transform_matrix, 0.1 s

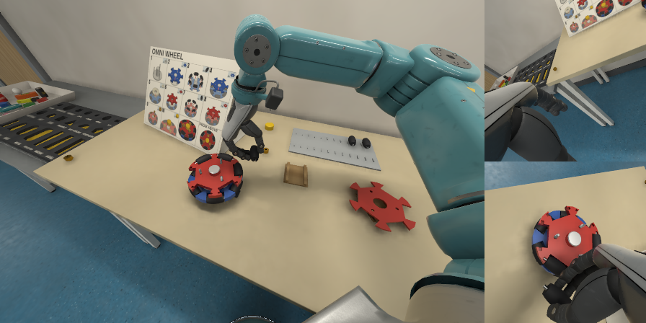R 479 -176 114, -13 -49 -86, 38 78 -50, 19, tips 15 29 124, 24 64 125, 6 64 125. L 314 440 173, 0 0 -100, -99 17 0, 96, tips 15 13 123, 24 -101 126, 6 -106 125. Base. Head -23 44. Camera 203 -31 382, 66 -27 -70, -38 -92 0
right matrix: -0.915 0.382 -0.130 0.479 0.395 0.778 -0.489 -0.176 -0.085 -0.498 -0.863 0.114; gripper: 0.019; thumb: 0.015 0.029 0.124; index: 0.024 0.064 0.125; middle: 0.006 0.064 0.125
left matrix: -0.170 -0.985 -0.003 0.314 -0.985 0.170 0.002 0.440 -0.002 0.003 -1.000 0.173; gripper: 0.096; thumb: 0.015 0.013 0.123; index: 0.024 -0.101 0.126; middle: 0.006 -0.106 0.125
base: 0.000 0.000 0.000
head: -0.393 0.773

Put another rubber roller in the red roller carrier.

right matrix: -0.931 0.349 -0.108 0.489 0.350 0.769 -0.534 -0.123 -0.103 -0.535 -0.838 0.117; gripper: 0.004; thumb: 0.016 0.034 0.123; index: 0.024 0.061 0.125; middle: 0.007 0.062 0.125
left matrix: -0.170 -0.985 -0.002 0.314 -0.985 0.170 0.001 0.440 0.000 0.002 -1.000 0.173; index: 0.024 -0.106 0.124
head: -0.391 0.773
